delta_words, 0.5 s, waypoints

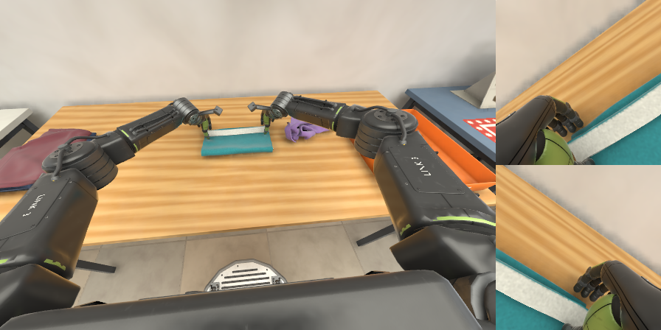R 78 498 611, -9 99 5, -8 -6 99, 47, tips 15 16 124, 21 78 125, 4 78 126, -13 79 122, -27 80 109. L -180 500 580, 7 100 6, 7 6 -100, 47, tips 15 -16 124, 21 -78 126, 4 -78 125, -13 -78 122, -27 -81 109. Base. Head -5 52. Camera 526, 0 79 61, 100 0 0

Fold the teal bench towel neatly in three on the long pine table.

R up 1 away 1 tipaway 0 close 8t501507499i500496500m500496500r500492500l500494500 L up 1 away 1 tipaway 1 close 11t500494500i500506500m500505499r500507500l500507500 B500500500
